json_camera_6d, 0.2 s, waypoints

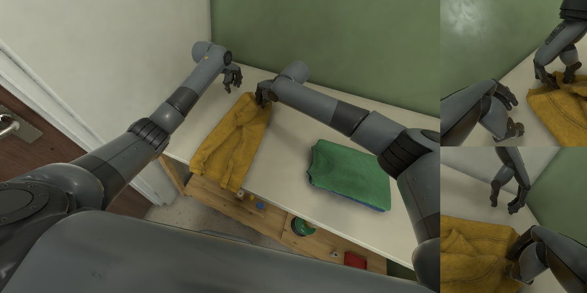R 182 -193 748, 0 54 84, -32 -80 51, 17, tips 17 29 123, 25 61 125, 6 64 124, -14 63 121. L 57 -265 757, 14 56 82, -66 67 -34, 36, tips 17 -21 123, 26 -73 125, 6 -73 125, -15 -73 121. Base. Head 11 57. Camera 1330, 0 -54 -84
{"right": {"position": [0.182, -0.193, 0.748], "rotation": [-0.947, 0.267, -0.178, -0.321, -0.795, 0.515], "gripper": 0.017, "thumb": [0.017, 0.029, 0.123], "index": [0.025, 0.061, 0.125], "middle": [0.006, 0.064, 0.124], "ring": [-0.014, 0.063, 0.121]}, "left": {"position": [0.057, -0.265, 0.757], "rotation": [0.739, 0.493, -0.459, -0.659, 0.669, -0.343], "gripper": 0.036, "thumb": [0.017, -0.021, 0.123], "index": [0.026, -0.073, 0.125], "middle": [0.006, -0.073, 0.125], "ring": [-0.015, -0.073, 0.121]}, "base": [0.000, 0.000, 0.000], "head": [0.200, 1.002]}

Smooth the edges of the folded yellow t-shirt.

{"right": {"position": [0.182, -0.193, 0.748], "rotation": [-0.947, 0.267, -0.178, -0.320, -0.795, 0.515], "gripper": 0.009, "thumb": [0.017, 0.033, 0.123], "index": [0.024, 0.055, 0.125], "middle": [0.006, 0.060, 0.124], "ring": [-0.014, 0.058, 0.121]}, "left": {"position": [0.057, -0.265, 0.757], "rotation": [0.739, 0.493, -0.459, -0.659, 0.669, -0.343], "gripper": 0.037, "thumb": [0.017, -0.021, 0.124], "index": [0.026, -0.073, 0.125], "middle": [0.006, -0.073, 0.125], "ring": [-0.015, -0.073, 0.121]}, "base": [0.000, 0.000, 0.000], "head": [0.200, 1.002]}
